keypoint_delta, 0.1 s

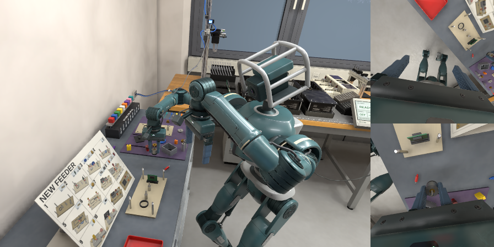R -120 709 987, 1 100 0, -100 1 7, 28. L 61 444 633, 0 100 0, -42 0 91, 110. Base. Camera 824, 3 48 88, 100 -5 0

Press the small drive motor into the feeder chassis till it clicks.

R496498451469501503525500500 L500499500 B500500500
